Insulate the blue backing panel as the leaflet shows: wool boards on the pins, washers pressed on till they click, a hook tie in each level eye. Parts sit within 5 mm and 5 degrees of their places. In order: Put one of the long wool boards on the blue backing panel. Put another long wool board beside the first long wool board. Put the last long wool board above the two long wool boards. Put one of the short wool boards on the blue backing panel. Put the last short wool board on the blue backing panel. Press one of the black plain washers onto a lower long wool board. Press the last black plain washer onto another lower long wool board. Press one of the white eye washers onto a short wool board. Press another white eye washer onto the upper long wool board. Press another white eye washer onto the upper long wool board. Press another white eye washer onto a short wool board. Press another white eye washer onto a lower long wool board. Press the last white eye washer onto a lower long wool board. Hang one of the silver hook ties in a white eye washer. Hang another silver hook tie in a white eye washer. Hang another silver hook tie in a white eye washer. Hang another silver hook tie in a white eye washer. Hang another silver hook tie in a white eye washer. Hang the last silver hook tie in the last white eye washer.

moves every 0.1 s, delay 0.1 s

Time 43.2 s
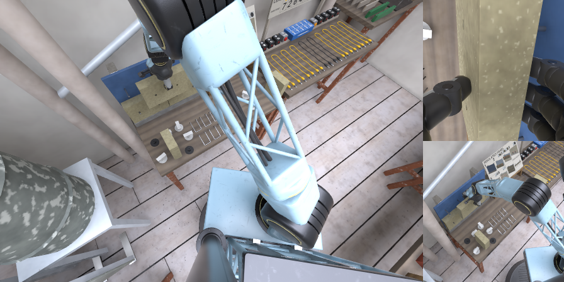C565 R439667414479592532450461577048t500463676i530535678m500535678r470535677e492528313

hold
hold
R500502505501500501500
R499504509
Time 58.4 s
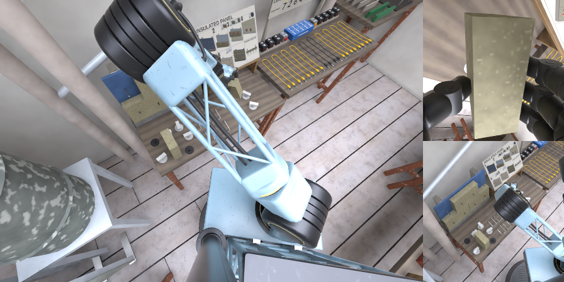C565 R523686424538581544519446582046t500464675i530533678m500533678r470534678e475545317

R447491480497489498500
R448492480496489499500
R447491480496489500500
R448491480496489501500
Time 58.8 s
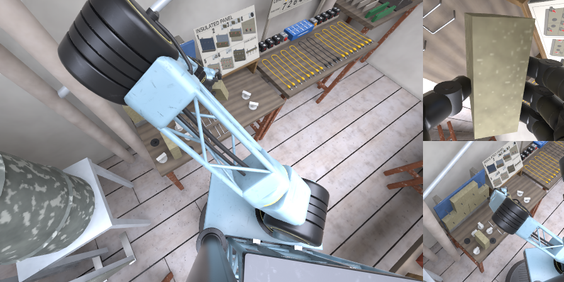C565 R501683416533582546505450586046t500464675i530533678m500533678r470534678e470541304

R448491479496489501500
R448491479495488501500
R447490480495488502500
R448490480495488503500
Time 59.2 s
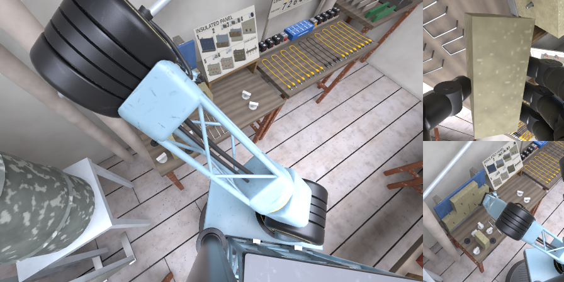C565 R479679407525585546491455589046t500464675i530533678m500533678r470534678e472536296

R448491480496488504500
R448491480496487505500
R449491480495487505500
R449490481495487505500
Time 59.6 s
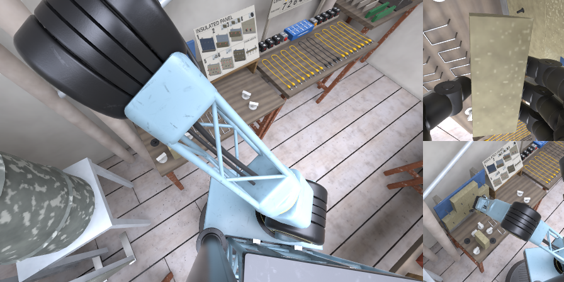C565 R458675399514589544477459588045t500464675i530533678m500533678r470533678e476531293

R448490481496487506500
R447491481496487507500
R447491483496487507500
R448491487496487507500
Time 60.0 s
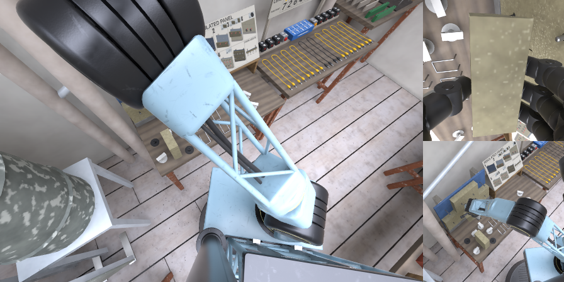C565 R436672391500591540464462585045t500464675i530533678m500533678r470533678e481527294

R446491490497487508500
R449492496497488508500
R455494504498490507500
R466496512498494505500
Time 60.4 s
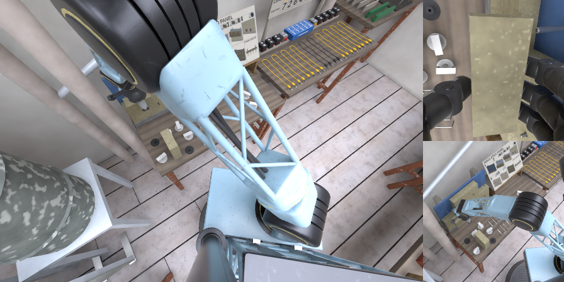C565 R414668386485592535453462580045t500464675i530533678m500533678r470533678e484527299

R478499514499497503500
R489500511
R497500506
R500499502
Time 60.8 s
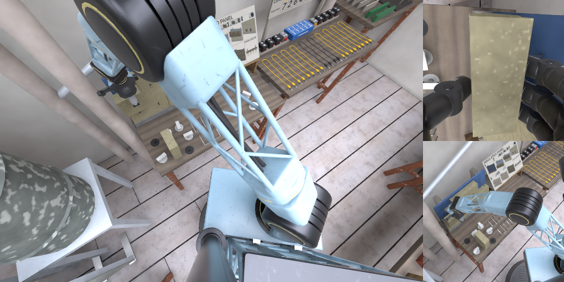C565 R403668390479592533450461577045t500464675i530533678m500533678r470533678e483531306

hold
hold
R500500501498500499500
R499499502497500498500
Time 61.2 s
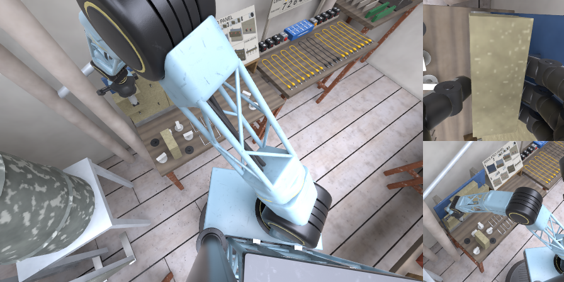C565 R403667391479592533450461577045t500464675i530533678m500533678r470533678e483531306

R499500503495500497500
R499500503495500497500
R499499503495500497500
R498499503496500498500
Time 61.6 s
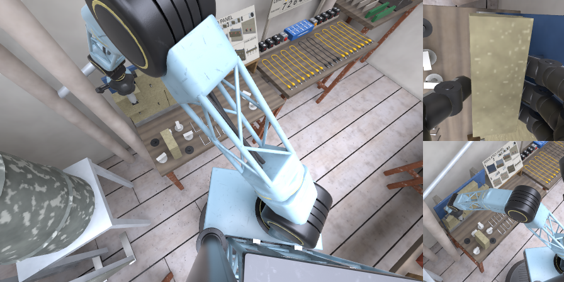C565 R403668392482595527449468579045t500464675i530533678m500533678r470533678e484533310

R497500504496500498500
R497500506497500498500
R497499507
R496499507
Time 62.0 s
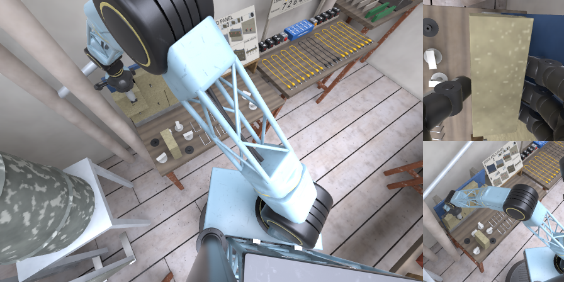C565 R402668393486596522448473581045t500464675i530533678m500533678r470533678e483536314

R495499508
R494499509
R494499510
R494499510
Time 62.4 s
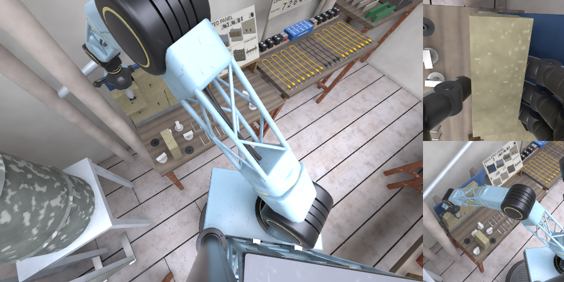C565 R400668397486597522448474581045t500464675i530533678m500533678r470533678e482538316

R493499511
R494499511
R496499507
hold
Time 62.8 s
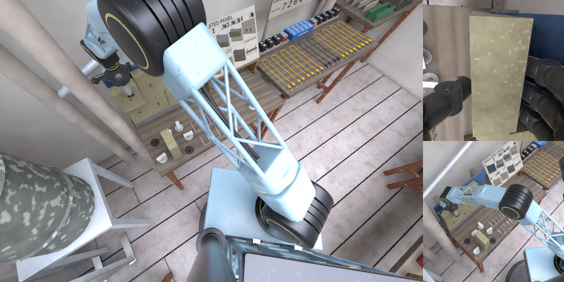C565 R397667401486597522448474581045t500464675i530533678m500533678r470533678e480541318

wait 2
Rt500510497i500495499m500495499r500496499
Rt500499500i500499500m500499500r500499500
Ri500501500m500501500r500501500
hold
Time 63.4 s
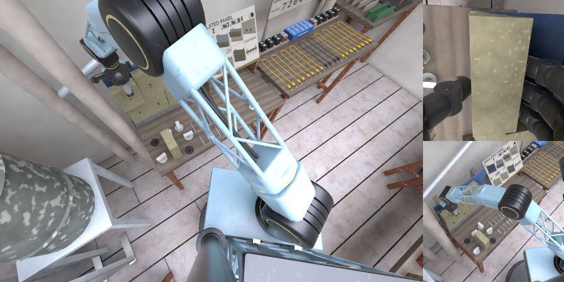C565 R396667402486597522448474581046t500463675i530533678m500533678r470534678e480542319

Rt500501500i500502500m500502500r500502500
Rt500499500
Rt500496500i500504500m500504500r500505500
Rr500504500
Ri500504500m500504500r500503500
Rt500499500
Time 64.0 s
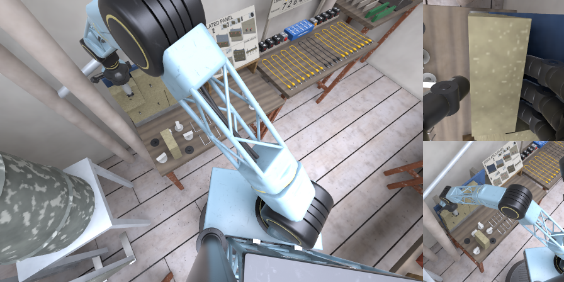C565 R396667402486596522448474581054t500460676i530537678m500537678r470538678e480542319

hold
hold
R500488500
R501476500
R502470497
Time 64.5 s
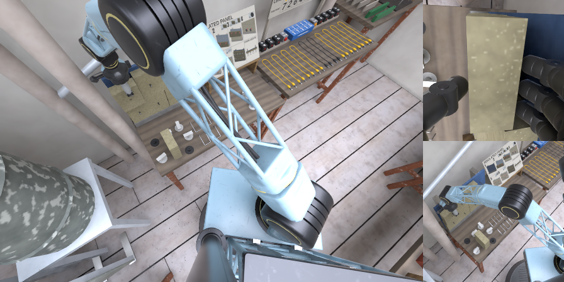C565 R397665401486597522448474581057t500459676i530539678m500539678r470539678e480541318

R505475492501500501500
R509487481502500501500
R514495470504500502500
R519500458506500503500
